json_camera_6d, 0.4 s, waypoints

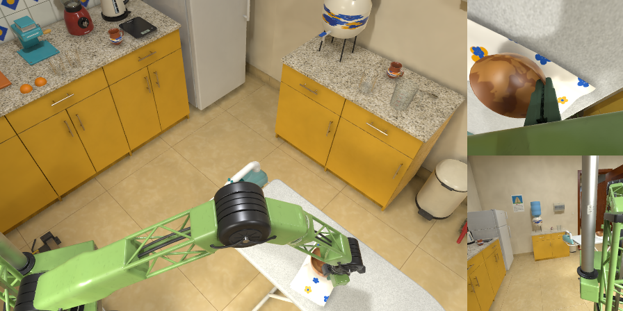R 348 446 1341, -1 56 83, 16 82 -55, 2. Base. Camera 2231, 0 -64 -77
{"arm": {"position": [0.348, 0.446, 1.341], "rotation": [0.986, -0.129, 0.102, 0.164, 0.817, -0.553], "gripper": 0.002}, "base": [0.000, 0.000, 0.000]}

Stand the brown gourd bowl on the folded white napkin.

{"arm": {"position": [0.348, 0.449, 1.345], "rotation": [0.986, -0.130, 0.102, 0.165, 0.817, -0.553], "gripper": 0.000}, "base": [0.000, 0.000, 0.000]}
